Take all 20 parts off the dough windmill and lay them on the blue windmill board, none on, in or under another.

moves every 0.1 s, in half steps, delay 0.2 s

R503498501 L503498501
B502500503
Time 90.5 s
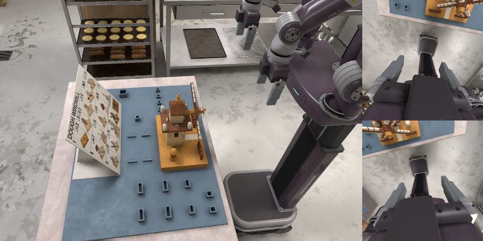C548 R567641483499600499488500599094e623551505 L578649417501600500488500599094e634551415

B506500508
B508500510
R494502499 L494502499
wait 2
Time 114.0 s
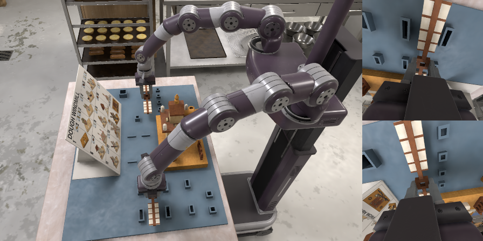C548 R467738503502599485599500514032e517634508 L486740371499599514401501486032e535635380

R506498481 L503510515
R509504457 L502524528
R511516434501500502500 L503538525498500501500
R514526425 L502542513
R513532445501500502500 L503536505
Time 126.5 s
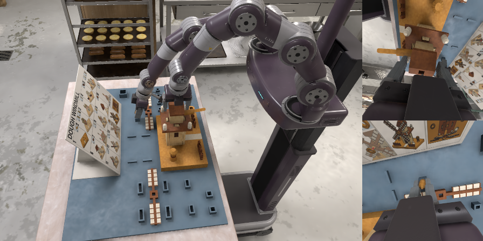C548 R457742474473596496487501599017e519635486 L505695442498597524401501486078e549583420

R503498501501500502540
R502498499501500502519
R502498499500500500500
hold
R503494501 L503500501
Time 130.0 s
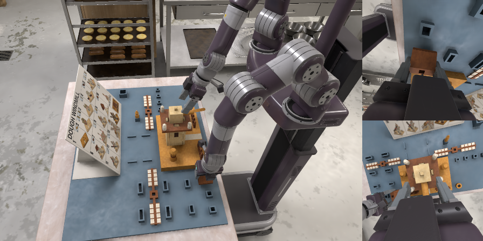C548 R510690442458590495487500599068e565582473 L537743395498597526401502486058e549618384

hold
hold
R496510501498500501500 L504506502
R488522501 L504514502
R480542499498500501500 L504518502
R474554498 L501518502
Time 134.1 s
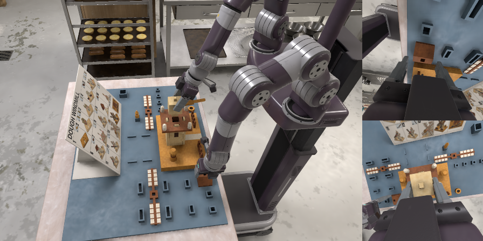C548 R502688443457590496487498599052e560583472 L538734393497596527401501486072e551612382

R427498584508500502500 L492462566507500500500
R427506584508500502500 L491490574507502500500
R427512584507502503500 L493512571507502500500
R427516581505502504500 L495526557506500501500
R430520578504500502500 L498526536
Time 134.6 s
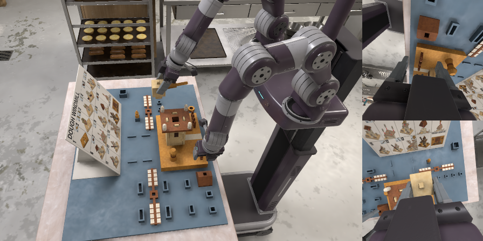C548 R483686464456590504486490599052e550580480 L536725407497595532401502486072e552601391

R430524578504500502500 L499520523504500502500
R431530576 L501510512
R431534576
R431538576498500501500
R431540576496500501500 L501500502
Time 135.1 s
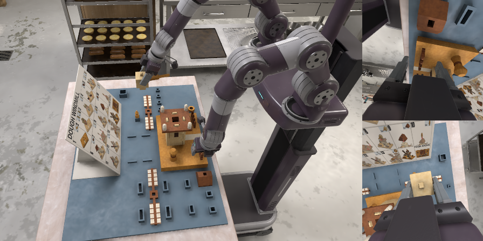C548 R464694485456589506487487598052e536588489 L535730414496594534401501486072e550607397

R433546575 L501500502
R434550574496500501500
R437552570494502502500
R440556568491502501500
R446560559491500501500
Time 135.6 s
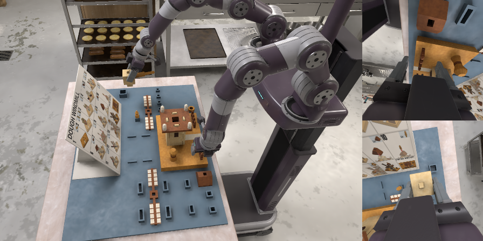C548 R446706505457590502487491599052e521603501 L535730414496594535401501486072e551607397

R455564551491500501500
R472558534491500501500
R487542516494500502500
R496522505497500502500
R503506501
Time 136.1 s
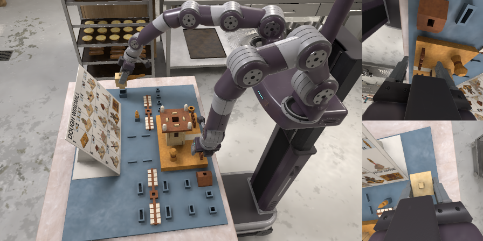C548 R434723517458591494487500599052e517632512 L535730415496594534401501486072e551607397

hold
hold
hold
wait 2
L503498498
hold
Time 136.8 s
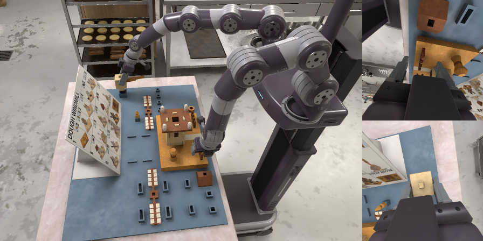C548 R433725518458590494487501599052e517637513 L535730415496594535401501486072e551607397

hold
R507508500 L503510501500500500460
R510520500500498500500 L505522504499500503460
R510528500 L502536511499500503460
R506530501 L500542514500500500487
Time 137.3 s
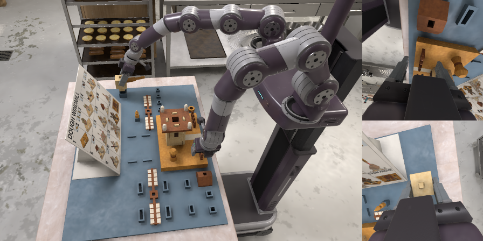C548 R434726518458590494486501599052e517637513 L535732415496594535401501486058e550608396

R503528501 L501536512500500500500
R503522498 L500522507
R503514498 L502510503
R504506499
hold
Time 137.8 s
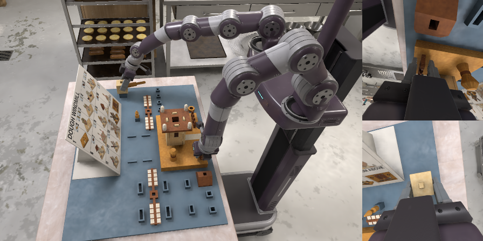C548 R434734518458590493486501599052e519647513 L535741418496594534401501486030e549617399

R504498499
hold
R504496499 L502498499
hold
hold
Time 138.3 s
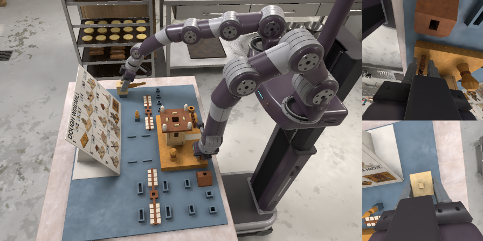C548 R434735518458590493486501599052e519650513 L535741417496594534401501486030e549618399

hold
hold
R506494498
R508494497
hold
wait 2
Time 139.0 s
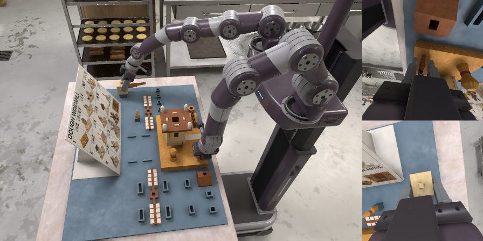C548 R434735518457590493486501599052e519649513 L535741417496594534401501486030e549618399

R506496498500500500514 L503498501500500500470
hold
hold
hold
R508488502 L502492499
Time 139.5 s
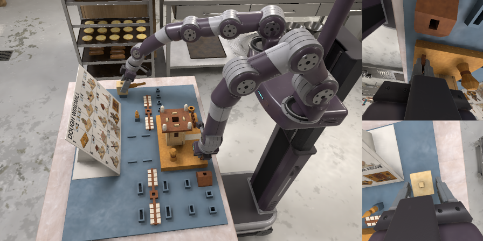C548 R435735517457590493486501599066e519648513 L535740418496594534401501486009e549618399

R516470501 L503478498
R526448502 L503462493
R537430504 L503452483
R545420495501500497500 L499454460
R556420479500500493500 L493468430
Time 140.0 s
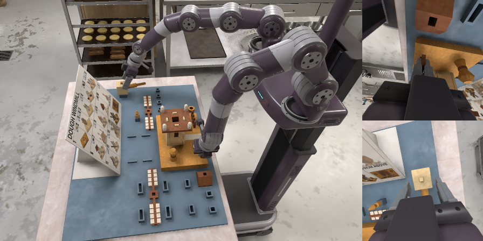C548 R438728518457590493486501599066e517636514 L534735417496594534401500486009e550613399

R562428460502500492500 L488482409
R565438443502498492500 L487492400
R567448432500498490500 L487496400
R569454428500500490500 L488496401
R568462426500500490500 L489496403497500499500
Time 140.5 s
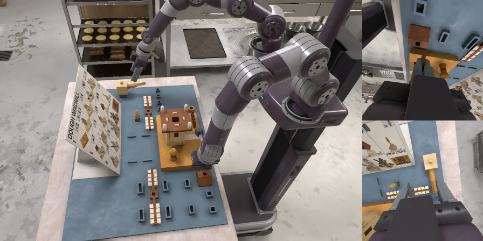C548 R453709509461592494486500599066e521607510 L531729396496593535401501486009e550607384

R567466425502500492500 L488496401
R570470422502498492500 L488500401
R569474421499498491500 L486504403
R568478422499500491500 L487510410
R568480422500500490500 L489520420
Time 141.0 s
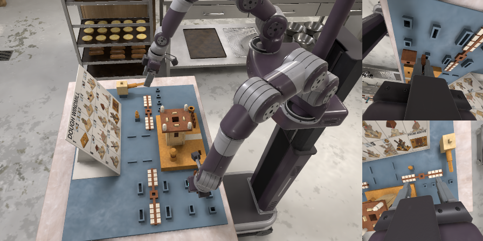C548 R470700489467594495486500599066e529590497 L527728370496594535401501486009e552610367

R569484421502500492500 L495528443
R572488421502500492500 L498528470
R570492422499500491500 L500520490
R574494420499500491500 L500508500
R572498421502498492500
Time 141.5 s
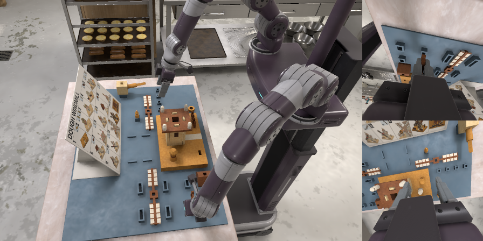C548 R486696470473596497486500599066e537582483 L525734354496594535401501486009e554620358

R573500423502498492500
R573504423500500493500
R572506421499500491500
R569508424499500491500
R563510430500500493500
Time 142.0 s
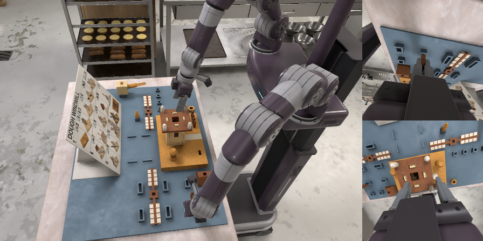C548 R507696446480598497486500599066e547580470 L525735354496594534401501486009e554621358

R554508444501500494500
R539506461499498496500
R522504480
R510502493499500498500
hold
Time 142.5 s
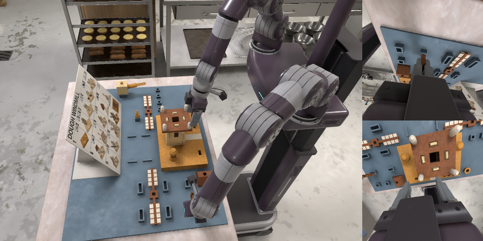C548 R519698431485599498486500599066e554582459 L525735354496594534401501486009e554621358

hold
hold
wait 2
R501500504 L502496503
L501496504
hold
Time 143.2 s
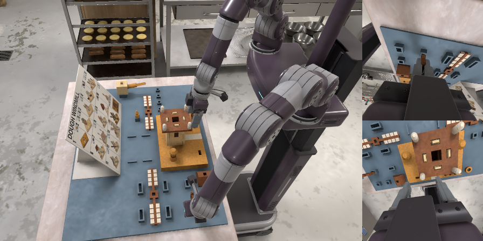C548 R520698430486599498486500599066e554582458 L525735354496594534401501486009e554621358

hold
R502498503
R502500503500500500466
R499508503 L501508504497500499500
R496520501499502498500 L499520506494500499500
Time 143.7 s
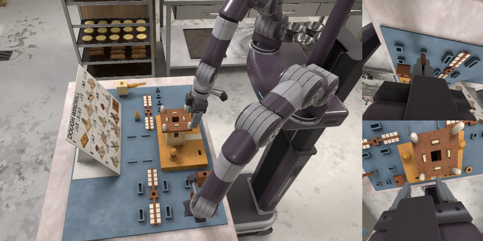C548 R520698430486599498486500599064e554582458 L525735354496594534401501486009e554621358

R496534501 L498526504
R494544502 L499524503
R497536502 L501520502
R500522500 L503518501
R501508502 L503512501
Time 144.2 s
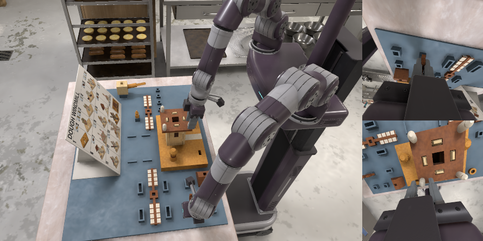C548 R519707430487599498487500599032e550588456 L524741355497595532401501486009e553625359

L503506501
hold
hold
hold
hold
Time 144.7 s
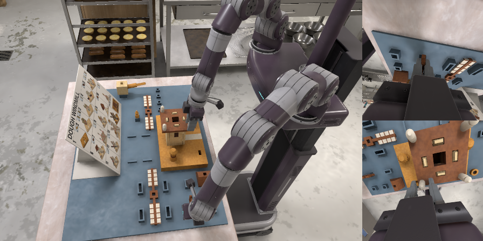C548 R518709430487599498487501599032e549591455 L524743355496594533401501486009e553628358

L501498502500500500500
hold
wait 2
R502498503500500500476 L501498502498500501540
L501498502498500501540
L502498503500500500525
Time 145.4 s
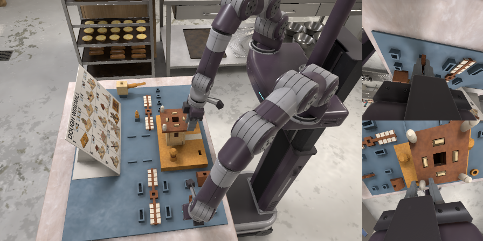C548 R518709430487599498487501599032e549591455 L524743355496594533401501486013e553628358

hold
hold
R503488501 L503486498497500499500
R503470501 L504470492
R494456516 L505448487
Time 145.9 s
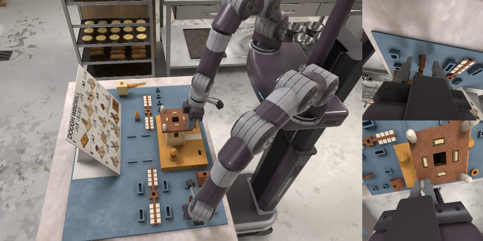C548 R518709430487599498487500599015e549591455 L524743355496594533401501486054e553628358

R481448540 L508430483
R466458567 L502418492
R455478587 L496414508
R449498596 L486430539
R448510597 L477454569
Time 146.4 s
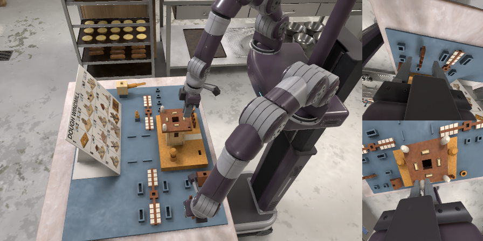C548 R513698440487599497487501599015e550582463 L524727351496595532401500486054e555616358

R449520596 L474480586
R451528594501500502500 L473496591
R453538591 L473506591
R455546587 L473508591503500501500
R456552584 L474508593
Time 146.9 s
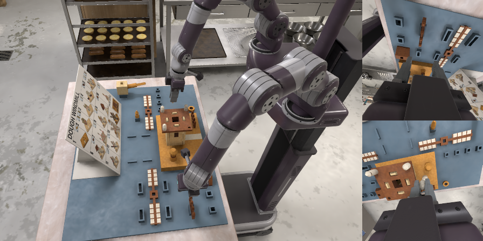C548 R499703465487599497487501599015e539584477 L518720370496595532401501486054e551605369

R457558583 L472508594503500501500
R462568575 L471510592
R468578566 L474510593503500501500
R476586550 L475510587
R485586532 L477508576
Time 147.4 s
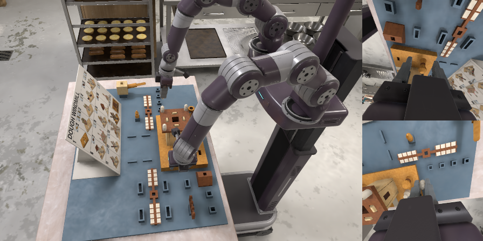C548 R487719485487599497487501599015e527598490 L510722394497595532401502486054e544605384

R494572519 L484504557
R500548507 L490502538
R503524501 L498502521
L500500507
hold
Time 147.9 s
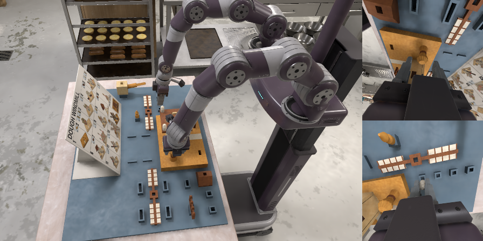C548 R484737492487599498487500599015e520616496 L505724410497594533401502486054e540607396

hold
R501500502 L503498501
hold
R503502501 L501502502502500499500
R502510499499500503500 L501512504
R502518499499498506500 L500524507503498501500
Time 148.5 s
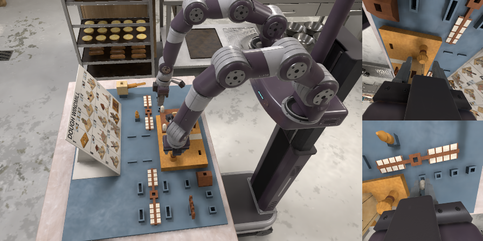C548 R484738492486599498487500599015e520617496 L505724410497594533401501486054e540608396

R503520501 L499540513
R504520499 L499548516
R503518501 L500536514
R503512501 L501520509
R503508501 L502508503
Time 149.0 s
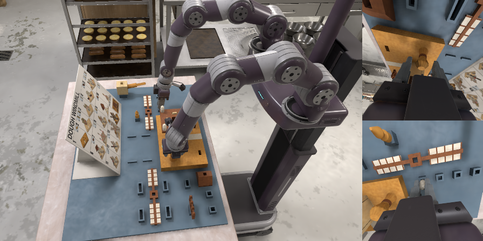C548 R484743492484599497486500599015e520622496 L505733413497594535401502486054e537616397

R503504501
hold
hold
hold
hold
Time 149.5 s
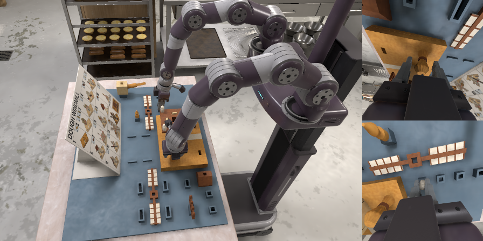C548 R484745492484599497486501599015e519624496 L504736414497594535401502485054e537618398

R502498499
hold
hold
R502498499500500500515 L503498501500500500471
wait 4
R506482501 L503488501
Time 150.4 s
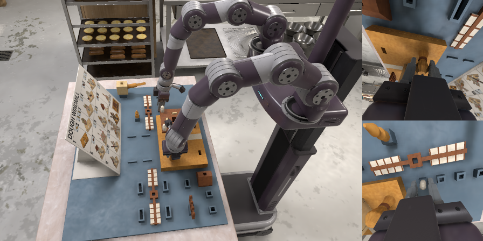C548 R484745491484599497486500599030e519624495 L505736414497594535401502485034e537618398

R508460502 L503474501
R513434501 L508462494
R517412500 L518454483
R519398496 L533462460
R520394491 L549480437
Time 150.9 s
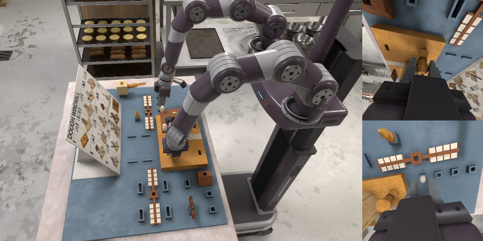C548 R485735492484599497486500599030e521616496 L505730413497594535401502485034e538614398

R520392479 L557494424
R519396465501502497500 L559502420
R519408446 L559508420
R516426428 L560508422
R513450409 L560508422
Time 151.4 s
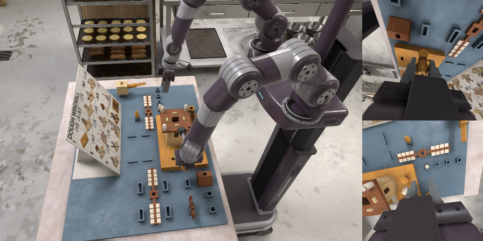C548 R490707486484599497487500599030e530591493 L518726396496593535401502485034e544608385

R511474396 L560508422
R509490389 L560510422
R507498391 L559508423
R507500391500500500500 L555508428496500498500
R508500392 L551506436
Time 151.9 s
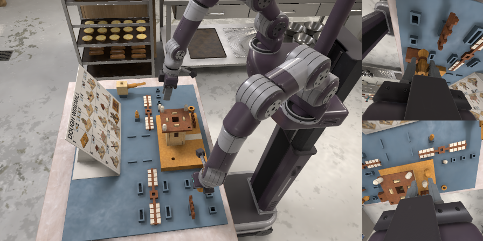C548 R493698460485599498487500599030e538584479 L533729374496593536401501485034e554609369

R508500395 L539504451
R507500401 L526502467
R506498421497500499500 L516502484
R504498449
R502498474
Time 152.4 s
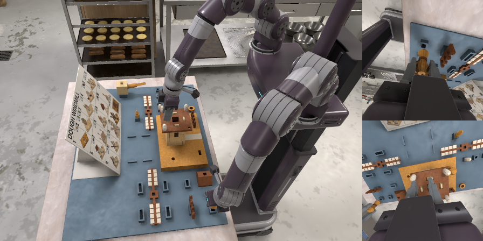C548 R494698431485599499487499599030e542591463 L543730361497594535401502485034e562610358

R503500493
hold
hold
R501508502 L503508501503500501500
R498522501 L501520502
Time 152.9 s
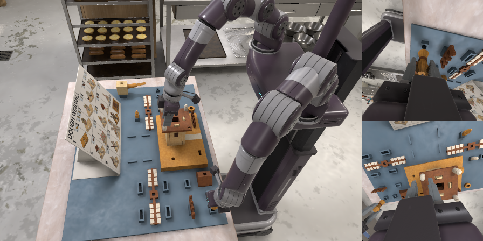C548 R495698426485599498487500599030e542593459 L543730361497594534401502485034e562610358

R496536501 L501524502
R496542501 L499522503
R497534502 L502518503
R499520503 L502514503
R502508503 L504510502
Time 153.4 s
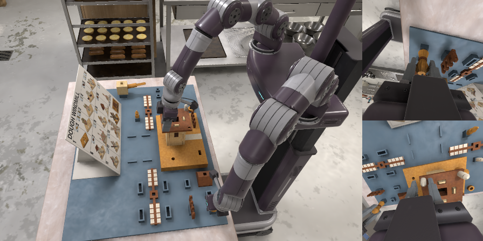C548 R494707426485599498487500599030e540599457 L543736361497593536401502486034e561615356

L502506503
L501502502
hold
hold
hold
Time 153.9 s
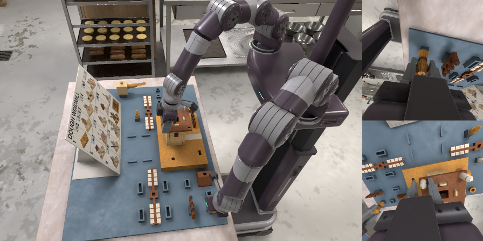C548 R493708426485599498487500599030e539601457 L544738361497593536401502485034e561618356

hold
hold
R502498503
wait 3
R501498502499500498479 L501498502500500500519
hold
R502498503500500500500
hold
R502492503 L503486498
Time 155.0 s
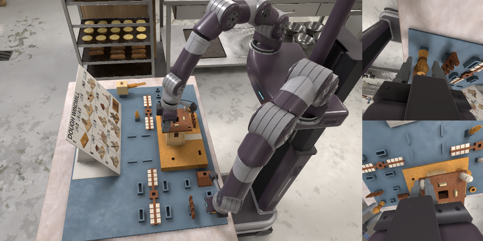C548 R493708426486599497487501599015e539601457 L543738360497593536401502485053e561618356

R501478504 L504466492
R500460514 L504442485
R499448527 L505422479
R495448549 L500406486496500501500
R492456573 L493398507493500497500
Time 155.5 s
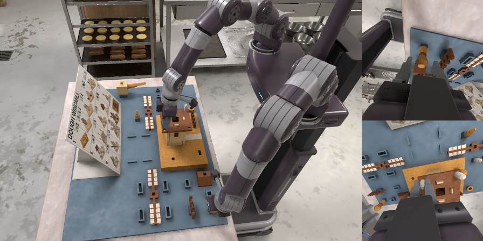C548 R493703428485599497487501599015e540597459 L544730358497593536401502485053e563612356

R489466590 L483406539493500497500
R489476597 L472424568492500498500
R488484598 L464442585492500498500
R488492598 L462456597493502497500
R489500597 L461466599494502499500
